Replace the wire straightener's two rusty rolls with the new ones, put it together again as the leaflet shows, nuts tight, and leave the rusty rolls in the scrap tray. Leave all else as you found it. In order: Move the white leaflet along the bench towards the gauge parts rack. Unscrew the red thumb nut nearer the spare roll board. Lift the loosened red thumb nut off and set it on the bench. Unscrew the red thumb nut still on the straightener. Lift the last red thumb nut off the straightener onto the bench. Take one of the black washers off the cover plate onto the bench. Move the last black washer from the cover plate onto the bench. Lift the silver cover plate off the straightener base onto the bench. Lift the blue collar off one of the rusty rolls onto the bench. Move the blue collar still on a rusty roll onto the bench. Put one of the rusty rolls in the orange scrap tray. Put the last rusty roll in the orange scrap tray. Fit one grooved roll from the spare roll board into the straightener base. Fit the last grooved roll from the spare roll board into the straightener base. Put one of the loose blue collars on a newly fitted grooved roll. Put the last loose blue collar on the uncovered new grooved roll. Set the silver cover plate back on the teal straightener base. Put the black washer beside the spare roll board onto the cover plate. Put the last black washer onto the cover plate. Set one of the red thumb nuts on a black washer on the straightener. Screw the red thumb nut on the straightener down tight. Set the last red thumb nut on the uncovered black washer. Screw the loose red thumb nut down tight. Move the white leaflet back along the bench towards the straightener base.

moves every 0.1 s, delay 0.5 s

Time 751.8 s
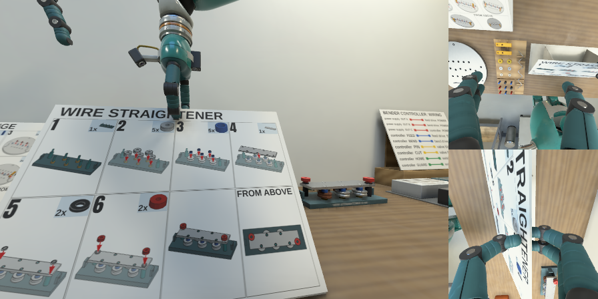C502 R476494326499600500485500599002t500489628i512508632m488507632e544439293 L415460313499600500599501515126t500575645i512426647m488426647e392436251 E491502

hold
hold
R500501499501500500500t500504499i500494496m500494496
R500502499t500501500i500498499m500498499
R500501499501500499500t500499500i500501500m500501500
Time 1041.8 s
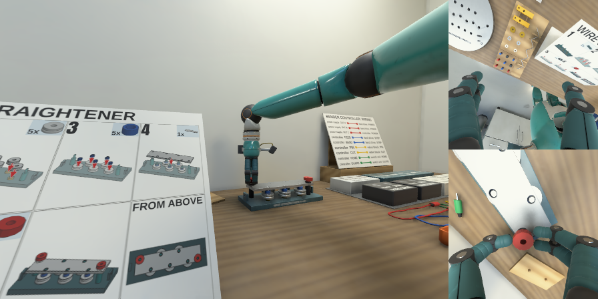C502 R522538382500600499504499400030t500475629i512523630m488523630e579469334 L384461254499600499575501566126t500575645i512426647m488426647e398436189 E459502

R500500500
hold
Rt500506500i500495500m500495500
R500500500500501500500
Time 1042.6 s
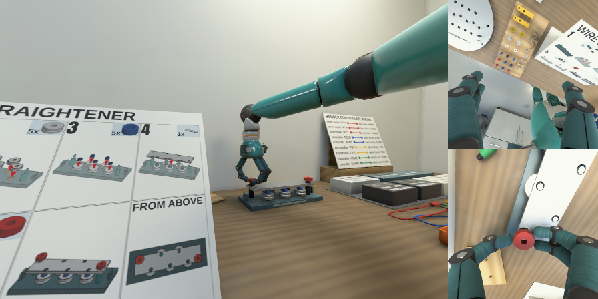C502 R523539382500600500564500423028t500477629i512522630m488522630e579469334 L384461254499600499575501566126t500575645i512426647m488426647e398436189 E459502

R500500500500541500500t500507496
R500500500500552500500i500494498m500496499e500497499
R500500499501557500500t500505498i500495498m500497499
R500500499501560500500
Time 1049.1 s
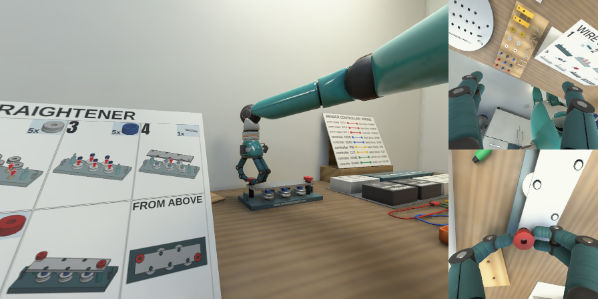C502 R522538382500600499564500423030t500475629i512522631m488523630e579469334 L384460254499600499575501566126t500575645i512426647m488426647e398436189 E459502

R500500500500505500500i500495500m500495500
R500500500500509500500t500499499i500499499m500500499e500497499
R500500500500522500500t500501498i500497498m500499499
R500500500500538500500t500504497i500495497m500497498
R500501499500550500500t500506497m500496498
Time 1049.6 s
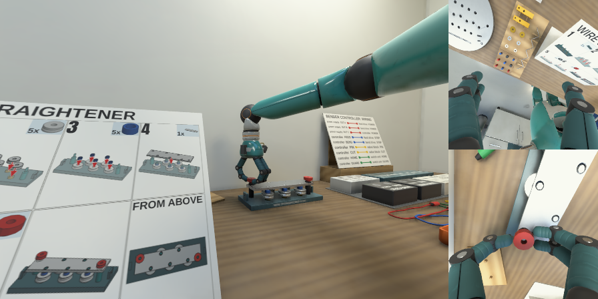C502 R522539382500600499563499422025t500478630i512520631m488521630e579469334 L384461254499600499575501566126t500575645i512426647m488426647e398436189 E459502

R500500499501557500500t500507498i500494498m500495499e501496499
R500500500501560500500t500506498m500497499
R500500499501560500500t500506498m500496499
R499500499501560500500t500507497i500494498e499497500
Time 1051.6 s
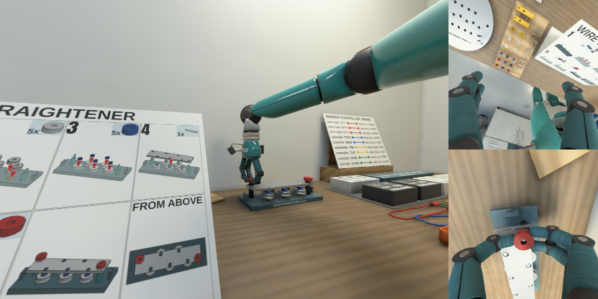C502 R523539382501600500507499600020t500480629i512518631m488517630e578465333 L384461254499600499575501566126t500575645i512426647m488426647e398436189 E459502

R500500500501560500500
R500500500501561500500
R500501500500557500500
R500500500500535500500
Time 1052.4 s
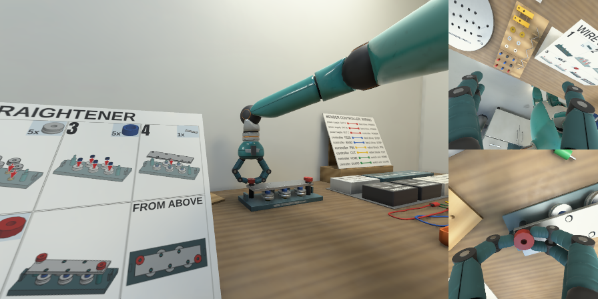C502 R523539382500600500598499482020t500480629i512518631m488517630e577464333 L384461254499600499575501566126t500575645i512426647m488426647e399436189 E459502

R500500500500499500500t500503499i500497499m500498499
R500500500500497500500t500501500i500499500m500499500
R500501500500489500500t500499500i500501500m500501500e499498500
R500501499500473500500t500498500i500502500m500502500
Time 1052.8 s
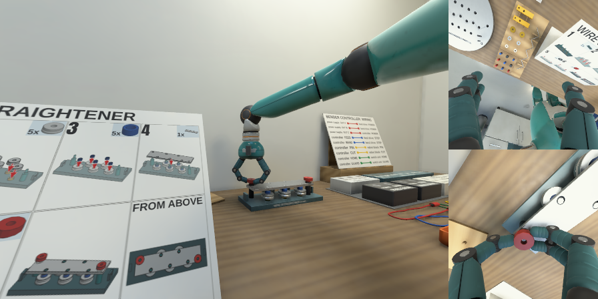C502 R523539382500600499592499462021t500480629i512518631m488517630e576464333 L384461254499600499575501566126t500575645i512426647m488426647e399436189 E459502

R500500500500457500500t500496500i500503500m500504500
R500500500500447500500i500503500
R500500500499442500500t500499500m500503500e500501500
R500500500499440500500
R499499500500439500500i500501499
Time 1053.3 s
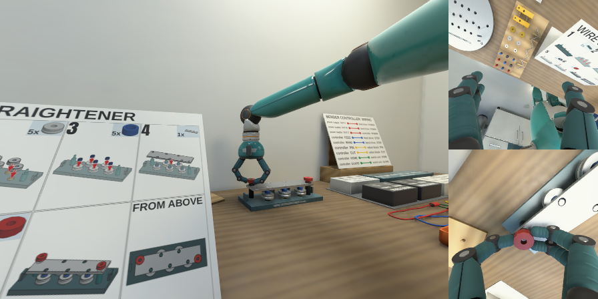C502 R523539382500600499596499474023t500479629i512519631m488518630e576463333 L384461254499600499575501566126t500575645i512426647m488426647e398436190 E459502

R501501500500439500500
R501500500499440500500e501500500
R501500500499440500500
R500500500500440500500
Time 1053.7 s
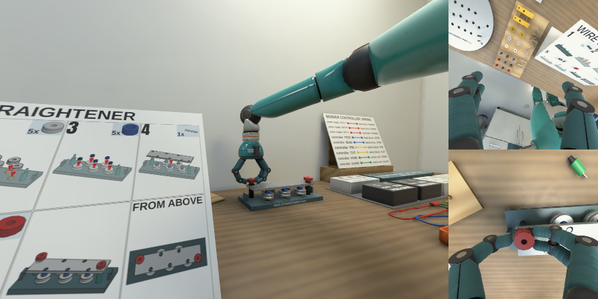C502 R522539382500600500580500560029t500476629i512522631m488522630e577464333 L384461254499600499575501566126t500575645i512426647m488426647e399436189 E459502

R500500500500440500500
R500500500500439500500e501501500
R500500500499439499500
R500499500499440500500
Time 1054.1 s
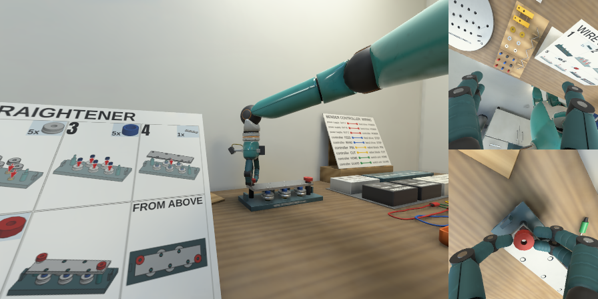C502 R523539382500600500514500599029t500476629i512523630m488522630e578465333 L384461255499600499575501566126t500575645i512426647m488426647e398436189 E459502

R500501500499440500500
R500500501500440500500e500500500
R500500501500440500500
R500500500500439500500
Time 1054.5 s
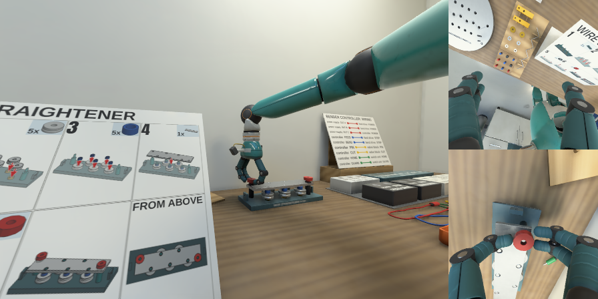C502 R523539382500600501431499573029t500476629i512523630m488522630e578466333 L384461254499600499575501566126t500575645i512426647m488426647e398436189 E459502

R500501500499439500500
R500500500499440499500e499500500
R500500500500440499500
R499499500500439500500
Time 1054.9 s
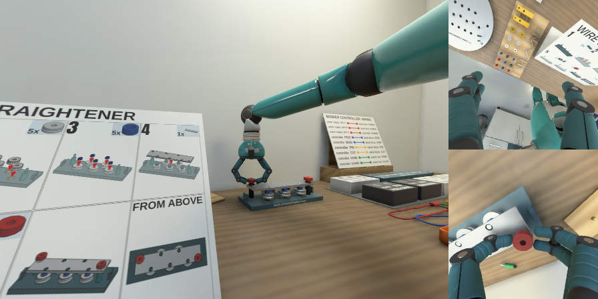C502 R523539382499600500400499492030t500476629i512523630m488522630e579467333 L384461254499600499575501566126t500575645i512426647m488426647e399436189 E459502

R500500500499439500500
R500500500499440500500e500501500
R500501500499440500500
R499500500500447500500
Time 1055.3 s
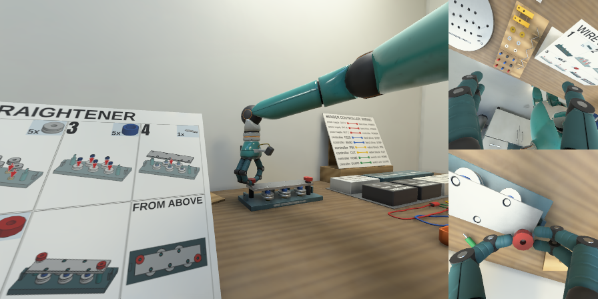C502 R522539382500600500454500411030t500476630i512523630m488522630e579468334 L384461254499600499575501566126t500575645i512426647m488426647e398436189 E459502

R500500500500469500500
hold
hold
hold
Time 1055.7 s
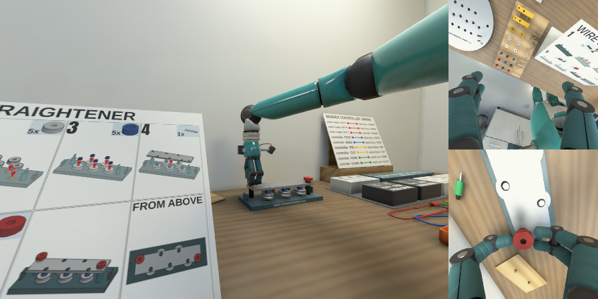C502 R523539382500600499541499409030t500476630i512523630m488522630e579469334 L384461254499600499575501566126t500575645i512426647m488426647e398436189 E459502

R500500500500501500500t500503500i500498500m500498500
R500500500500502500500t500505500i500495500m500495500
R500500500500504500500t500505500
R500500500500509500500t500499500i500498500m500499500
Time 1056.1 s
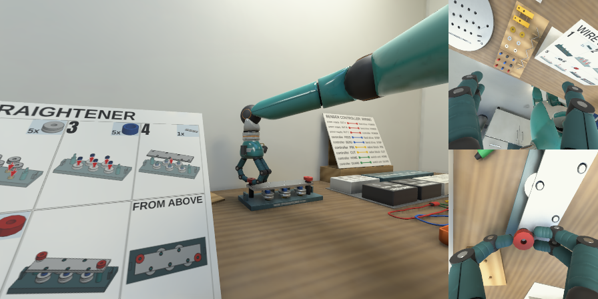C502 R523539382500600499564500423030t500476630i512523630m488522630e579469334 L384461254499600499575501566126t500575645i512426647m488426647e398436189 E459502

R500500500500524500500t500501498i500500499m500499499
R500500500500539500500t500504497i500497498m500497498e500497499
R500500500501551500500i500498499
R500500499501557500500t500504499i500497500
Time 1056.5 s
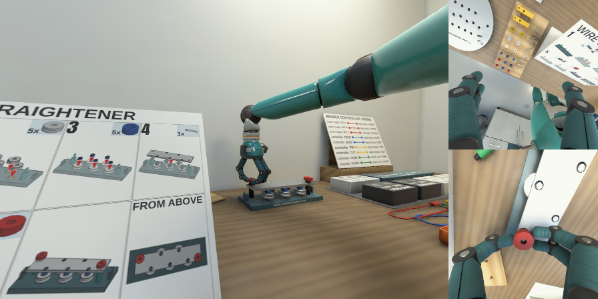C502 R523539382500600499561500421023t500479630i512520630m488519630e579469334 L384461254499600499575501566126t500575645i512426647m488426647e398436189 E459502

R500500499501560500500t500504499i500496499e501497499
R500500499500560500500t500505498m500497500
R500500499500560500500t500506497i500496498m500497499
R500500499501561500500t500507497i500495498m500496499e500496499
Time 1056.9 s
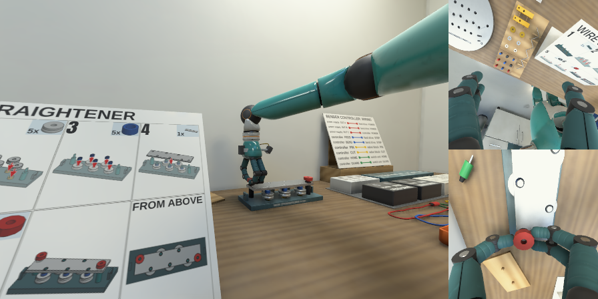C502 R523539382500600500514500401022t500480629i512519630m488518629e579469334 L384461254499600499575501566126t500575645i512426647m488426647e399436189 E459502

R500500499501561500500
R500500499501560501500t500507497
R499500499500560500500
R499500499500561500500e498496500
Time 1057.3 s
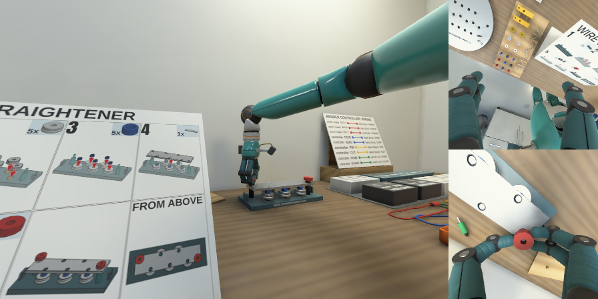C502 R523539382500600500432499427021t500480629i512518630m488517629e579468334 L384461254499600499575501566126t500575645i512426647m488426647e398436189 E459502

R499500499501561500500
R499500499501560500500
R499500499501560500500
R499500500501561500500e498497500
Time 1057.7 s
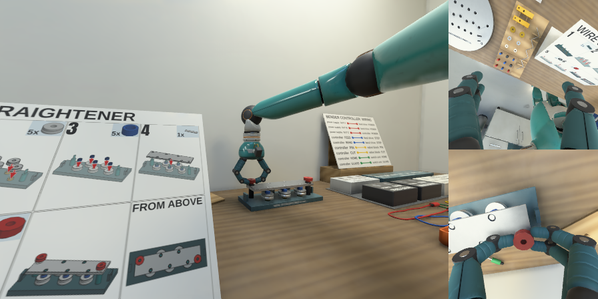C502 R523540382500600500402500519020t500480629i512518630m488517630e579468333 L384461254499600499575501566126t500575645i512426647m488426647e398436189 E459502

R499500500501561500500
R499500500501560501500
R499500500501560501500e498496500
R499500500500561500500
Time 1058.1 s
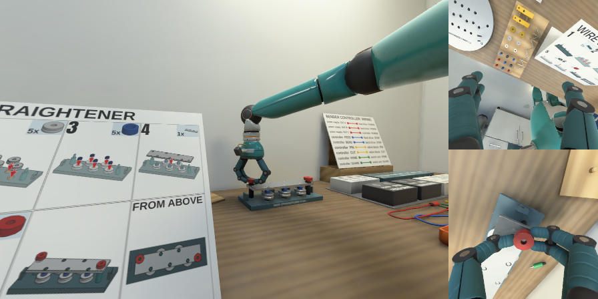C502 R523539382500600501454500589020t500480629i512518630m488517630e578466333 L384461254499600499575501566126t500575645i512426647m488426647e398436189 E459502

R499500500500561500500
R499500501501560500500
R499500501501560500500e497496500
R500500500500561500500
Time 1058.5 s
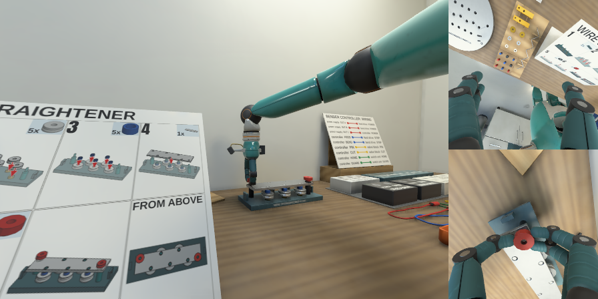C502 R523539382500600500541499591020t500480629i512519630m488517630e578465333 L384460254499600499575501566126t500575645i512426647m488426647e398436189 E459502

R500500500500561500500
R500500500500556500500
R500500500501535500500
R500500500500513500500
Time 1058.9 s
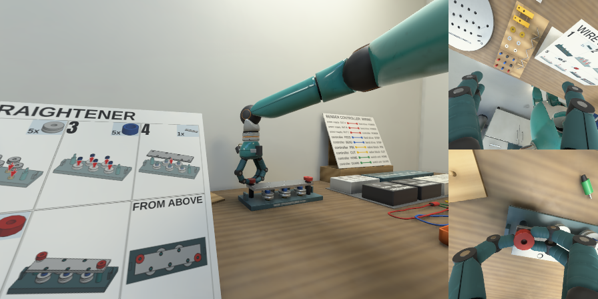C502 R522539382501600500593499536020t500480629i512519630m488517630e577464333 L384461254499600499575501566126t500575645i512426647m488426647e398436189 E459502

hold
R500500500500500500500
Rm500496498
hold
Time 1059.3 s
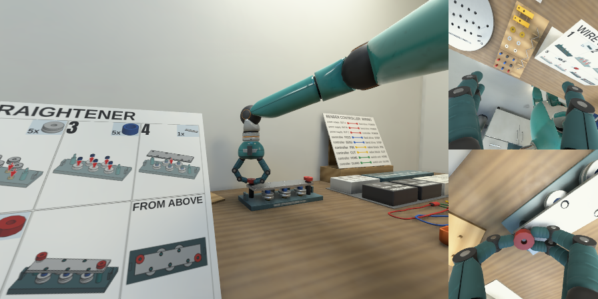C502 R522539382500600500593500463020t500480629i512519630m488517630e577464333 L384461254499600499575501566126t500575645i512426647m488426647e398436189 E459502

Rt500504498i500496498m500497498
R500500500500497500500t500501500i500499500m500499500
R500500500500490500500t500499500i500501500m500501500
R500500500500474500500t500498500i500502500m500502500e499498500
R500500500500458500500t500497500i500503500m500504500
R500500500500447500500t500497500
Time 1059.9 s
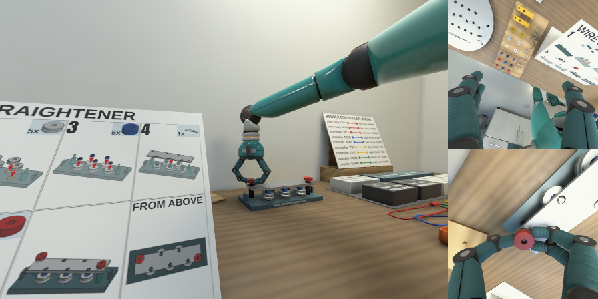C502 R522539382500600499592500461020t500480629i512519630m488517630e577464333 L384461254499600499575501566126t500575645i512426647m488426647e398436189 E459502

R501500500499442500500
R500500500499440499500m500502500e499500500
R500501500500440500500
R499500500500440500500
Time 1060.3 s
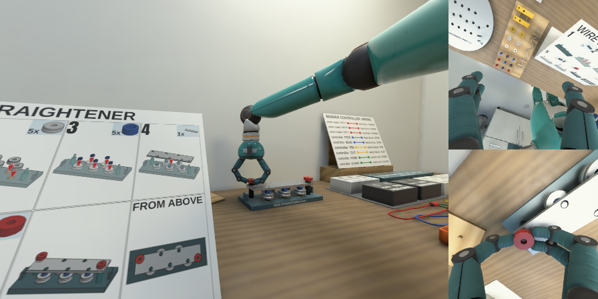C502 R522539382500600500599500487024t500478629i512521630m488519630e577463333 L384461254499600499575501566126t500575645i512426647m488426647e398436190 E459502

R501501500499440500500
R500500500499439500500
R501500500500439500500e501500500
R500499500500440500500
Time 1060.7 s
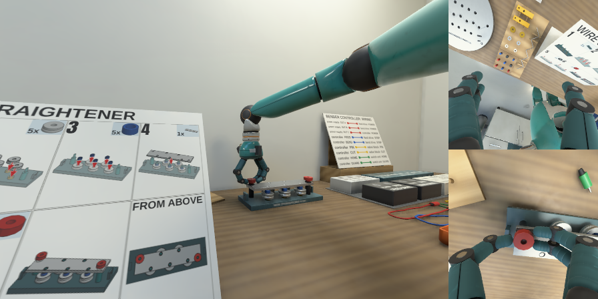C502 R522539382501600500574499567029t500476629i512523631m488522630e577464333 L384461254499600499575501566126t500575645i512426647m488426647e398436189 E459502

R500499500499440500500
R501501500499440499500
R500501501500440500500e501501500
R500500500500439500500
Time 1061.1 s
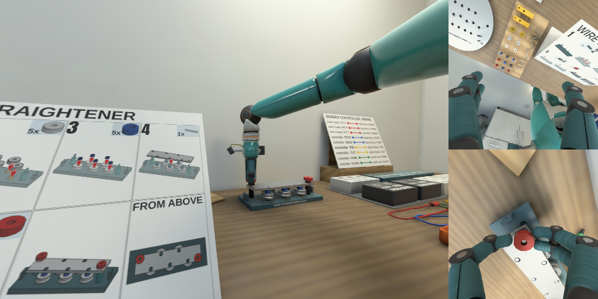C502 R522540382500600500494500600030t500476629i512523631m488523630e578466333 L384461254499600499575501566126t500575645i512426647m488426647e398436189 E459502

R500499500499439500500
R501500500499440500500
R500500501500440500500e500500500
R500500500500440500500
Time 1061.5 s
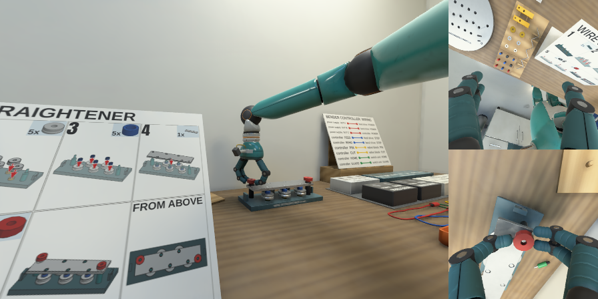C502 R523540382500600501418500558030t500476629i512523631m488523630e578467333 L384461254499600499575501566126t500575645i512426647m488426647e399436189 E459502

R499500500499439500500
R500501500499439499500
R500500500500440500500e499500501
R500500500500440500500
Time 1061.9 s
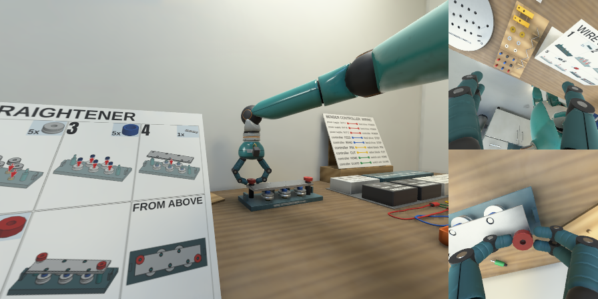C502 R523540382499600500404499472030t500476629i512523631m488523630e579468333 L384461254499600499575501566126t500575645i512426647m488426647e399436189 E459502

R500500500500439500500
R499499500500439500500
R500500500499446500500
R500500500499467500500
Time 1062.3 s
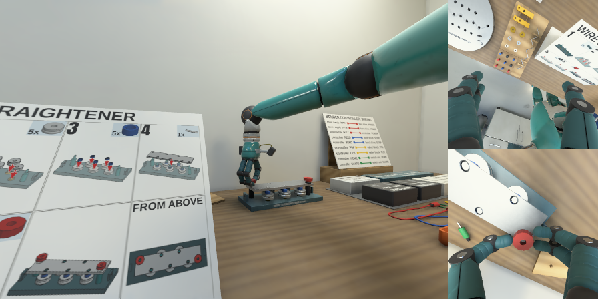C502 R523540382500600499462499407030t500476629i512523631m488523630e579469334 L384461254499600499575501566126t500575645i512426647m488426647e399436189 E459502

hold
hold
hold
R500500500501501500500t500503500i500498500m500499500
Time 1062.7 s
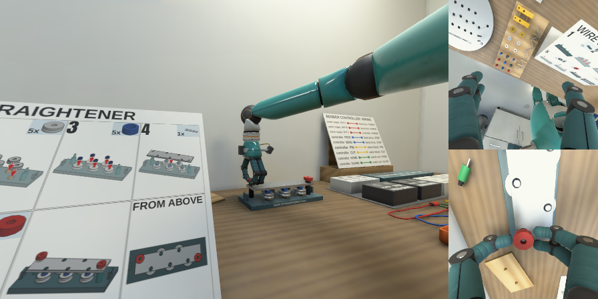C502 R522539382500600500548500412030t500476629i512523631m488523630e579470334 L384461254499600499575501566126t500575645i512426647m488426647e398436189 E459502

R500500500501502500500t500511500i500490500m500490500e499496500
R500500500500504500500t500503499i500498499m500498500
R500500500500509500500t500508495i500494496m500494497
R500501500500522500500t500515489i500488492m500490493
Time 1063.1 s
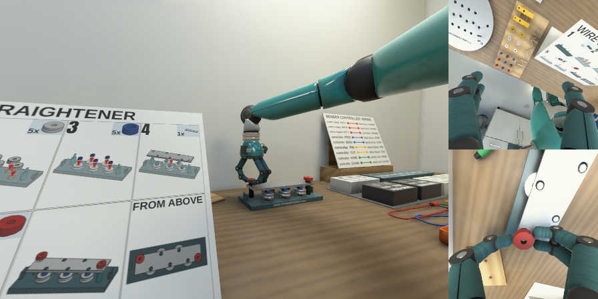C502 R523539382500600499564499423030t500476629i512523631m488523630e579470334 L384461254499600499575501566126t500575645i512426647m488426647e398436189 E459502

R500500500500535500500t500520487i500485491m500486491
R501499499500548500500t500518489i500486493m500487493
R501498498501556500500t500519489i500484493m500485494e501495499
R500498498501560500500
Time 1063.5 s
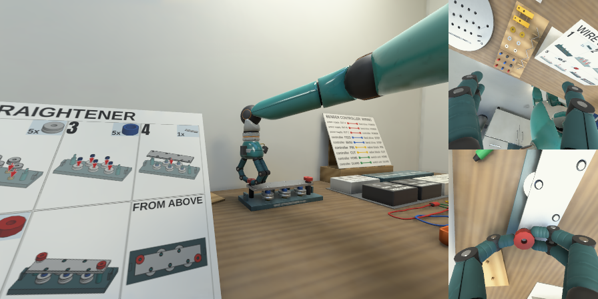C502 R522540382500600500555500416020t500481628i512518629m488518629e579469334 L384461254499600499575501566126t500575645i512426647m488426647e399436189 E459502

R500498498500561500500
R500499498500561501500i500484492
R499499498501560500500e500496499
R499499498501560500500
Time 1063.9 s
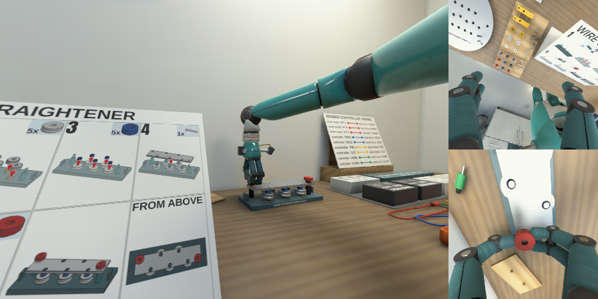C502 R523540382500600500496500400018t500482628i512517629m488517628e579469334 L384461254499600499575501566126t500575645i512426647m488426647e398436189 E459502

R499499498501561500500
R499499498501561500500e499496500
R498499499501560500500
R498499499501560501500
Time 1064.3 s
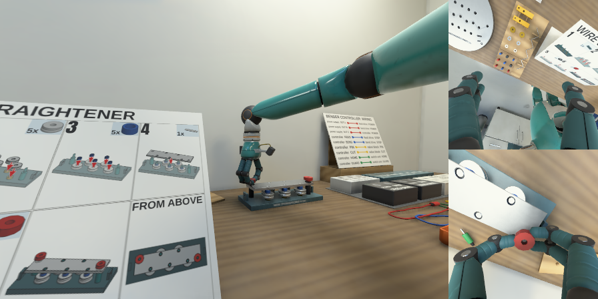C502 R523540382500600500419500441017t500482628i512517629m488516629e579468333 L384461254499600499575501566126t500575645i512426647m488426647e398436189 E459502

R498498499501558501500
R498499499500547500500
R498499500500535500500e497496500
R498499500501528500500
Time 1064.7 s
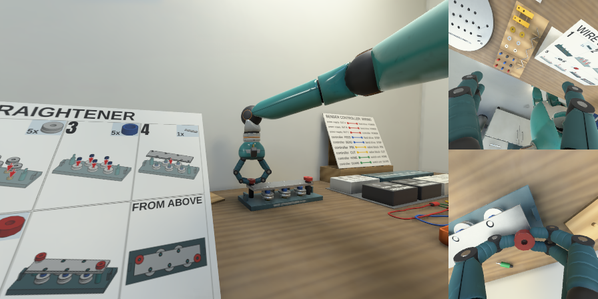C502 R523540382500600500404500527017t500482628i512517629m488516629e578466333 L384461255499600499575501566126t500575645i512426647m488426647e398436189 E459502

R498498500501527500500
R498499500500527500500
R498499501500527500500
R498498501501526500500
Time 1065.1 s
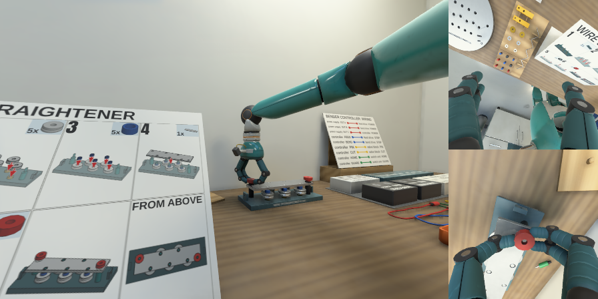C502 R523540382500600500448500585017t500482628i512517629m488516629e578466333 L384460254499600499575501566126t500575645i512426647m488426647e398436189 E459502

R498499501501526501500
R498499501500527501500
R499498501500527500500e497496500
R499498501500527500500
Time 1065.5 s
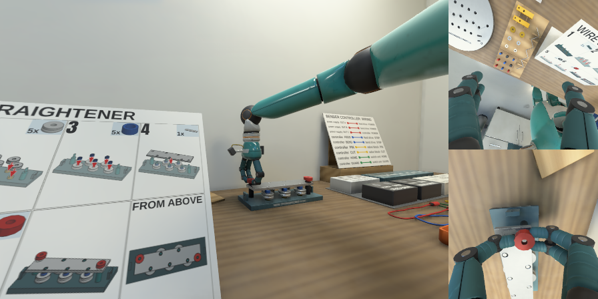C502 R523540382501600500485500599017t500482628i512517629m488516629e578466333 L384461254499600499575501566126t500575645i512426647m488426647e398436189 E459502

R499499501501527500500
R499499501501527500500
R499499501500527500500
R499499501500527500500
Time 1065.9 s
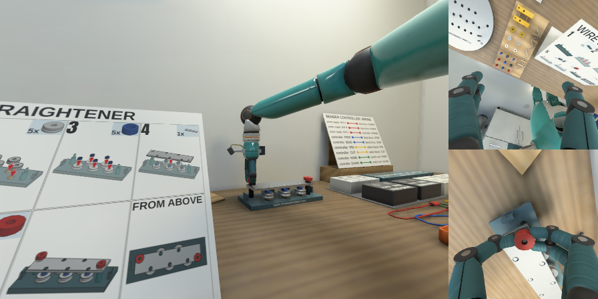C502 R523540381501600500520500598017t500482628i512517629m488516629e577465333 L384461254499600499575501566126t500575645i512426647m488426647e398436189 E459502

R499499501501526500500
R500499501501520500500m500485491
R500499501500514500500
R500499500500511500500
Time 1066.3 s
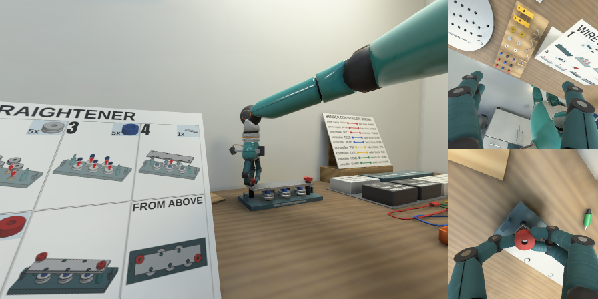C502 R523540382501600500556500583017t500482628i512517630m488517630e577465333 L384461254499600499575501566126t500575645i512426647m488426647e398436189 E459502

R500500500500499500500
hold
hold
hold
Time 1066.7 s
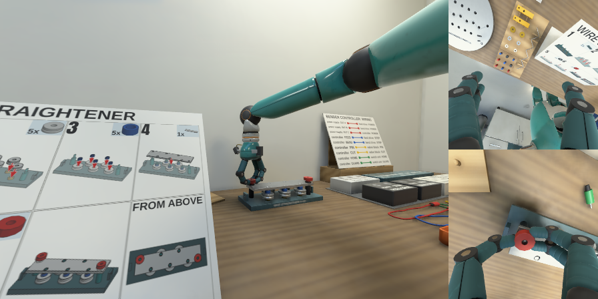C502 R522540382501600500579499562017t500482628i512517630m488517630e577465333 L384461254499600499575501566126t500575645i512426647m488426647e398436189 E459502

hold
Rt500517490i500487494m500487493
Rt500507496i500494497m500494497
R500499500t500499500i500500501m500500501
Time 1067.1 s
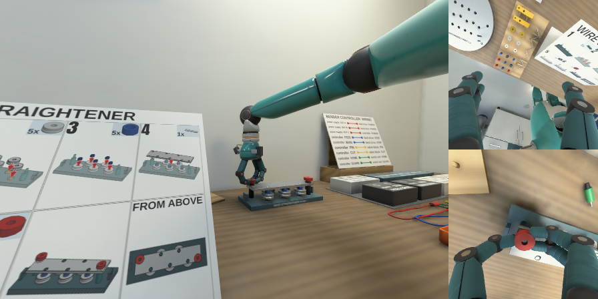C502 R522540382501600500577499564018t500482628i512517630m488517630e577465334 L384461254499600499575501566126t500575645i512426647m488426647e399436189 E459502

Rt500498500i500501500m500501500
Rt500497500i500503500m500502500
Rt500497499i500504499m500503499
Rt500490501i500511500m500511500
Rt500490502i500513500m500513500
Rt500493501i500508500m500508500
Ri500502500m500502500
hold
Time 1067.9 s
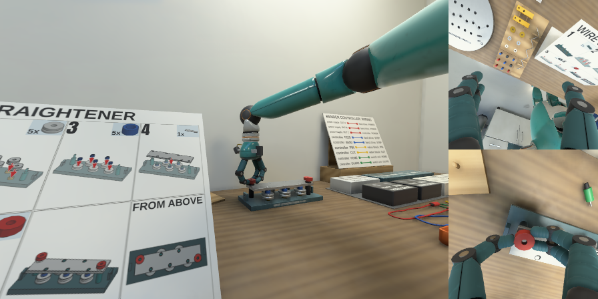C502 R522540382501600500577499564024t500479629i512520630m488520630e577465333 L384461254499600499575501566126t500575645i512426647m488426647e398436189 E459502

hold
hold
R500499500
R500497500
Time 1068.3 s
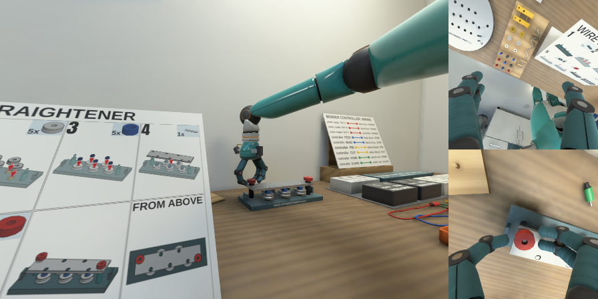C502 R522540382501600500577499564045t500469630i512531630m488531630e577465333 L384461254499600499575501566126t500575645i512426647m488426647e398436189 E459502

R500488500
R500478500
R499471498
R499468496500499500500
R496462489500493500500
R492456482500488500500
